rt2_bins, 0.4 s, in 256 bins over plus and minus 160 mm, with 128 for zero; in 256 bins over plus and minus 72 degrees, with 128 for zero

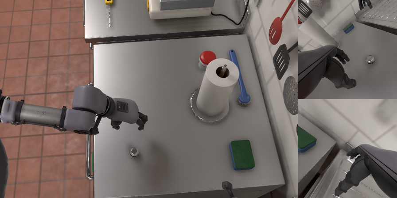R 621 46 984, 0 0 -100, 100 0 0, 96, tips 15 -12 123, 26 105 124, 5 106 125, -16 106 122, -40 102 103. L 272 354 984, 0 0 -100, -100 1 0, 61, tips 15 -9 125, 24 -85 126, 5 -85 125, -11 -40 65, -27 -37 60. Camera 315 -24 1983, 3 43 -90, 100 -8 -1

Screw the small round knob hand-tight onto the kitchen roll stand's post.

0 128 128 128 128 128 128 0 128 128 128 128 128 128 128 128 128 128 128 128 128 128 128 133 92 131 128 127 141 118 128 125 128 128 131 128 128 131 128 128 128 128 128 128 127
